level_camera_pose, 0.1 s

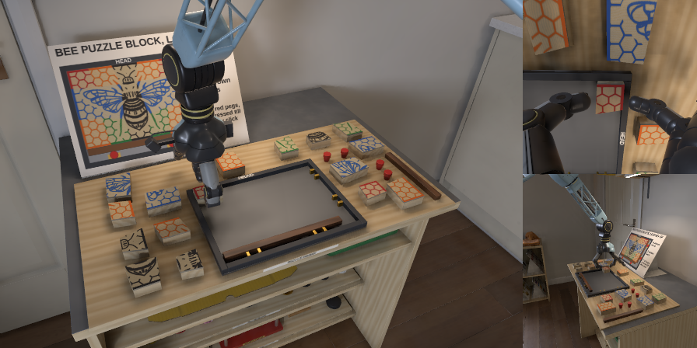R -113 547 648, 0 100 1, -36 -1 93, 51, tips 0 -39 160, 30 123 158, 0 36 163, -30 123 158. Camera 591, 1 62 79, 100 -1 0
R472637412500600501464499593051t500500500i500500500m500500500r500500500

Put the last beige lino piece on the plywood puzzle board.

R472638412500600501464499593051i500502499m500501501r500501499
